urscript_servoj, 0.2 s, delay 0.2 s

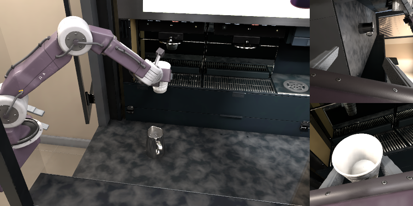R joints 64 43 90 84 50 58, 476 -581 303, 86 -4 -50, -5 -100 0, 72. L joints -8 71 119 97 76 59, 318 -102 136, -4 -96 -26, -36 -23 91, 110. Torso joints 810. Camera -543 -725 857, 82 14 -56, 16 -99 -1
servoj([1.1104, 0.7535, 1.5647, 1.4600, 0.8662, 1.0055]) # right
rq_move(89) # right
servoj([-0.1321, 1.2437, 2.0712, 1.7013, 1.3290, 1.0382]) # left
rq_move(0) # left
set_torso([0.810])

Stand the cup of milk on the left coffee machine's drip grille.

servoj([0.9864, 0.8829, 1.3169, 1.4294, 0.7676, 1.1825]) # right
rq_move(95) # right
